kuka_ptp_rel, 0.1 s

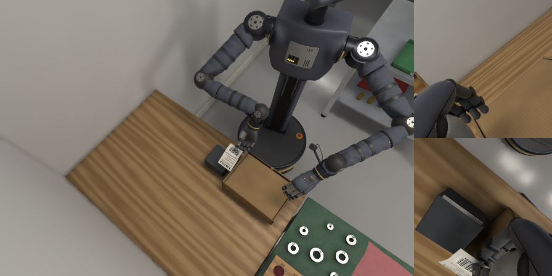R joints 58 32 -83 114 31 -94 -86, 522 -133 174, 89 -25 -37, -36 10 -93, 0, tips 15 40 124, 21 50 126, 3 51 125, -13 47 122, -27 49 109. L joints 64 51 -83 94 68 -25 16, 609 149 182, 15 -28 -95, -80 53 -29, 50, tips 15 -11 125, 21 -76 126, 4 -76 126, -13 -77 121, -28 -90 109. Torso joints 814. Base. Camera 1051 4 1386, -39 -21 -89, -39 92 -5

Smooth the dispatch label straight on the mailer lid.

R: PTP_REL {A1 0.29, A2 -1.57, A3 0.07, A4 -1.46, A5 0.44, A6 -0.37, A7 -0.13}
L: PTP_REL {A1 1.31, A2 -1.00, A3 -0.91, A4 -2.55, A5 8.19, A6 -0.68, A7 -9.39}
L: GRIP(40.9)
L: SET_thumb({thumb_x 0.0, thumb_y -1.2, thumb_z 0.0})
L: SET_index({index_x 0.0, index_y 1.6, index_z 0.0})
L: SET_middle({middle_x 0.0, middle_y 2.0, middle_z 0.0})
L: SET_ring({ring_x 0.0, ring_y 1.6, ring_z 0.0})
